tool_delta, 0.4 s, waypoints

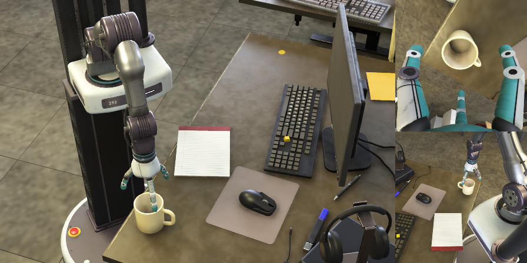R -155 1208 1123, 0 100 0, 98 0 -21, 119, tips 0 -69 123, 59 34 123, -59 34 123. Camera 1350, -1 67 75, 100 2 0

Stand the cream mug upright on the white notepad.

R500499505500500500500t500503501i496498501m504498501
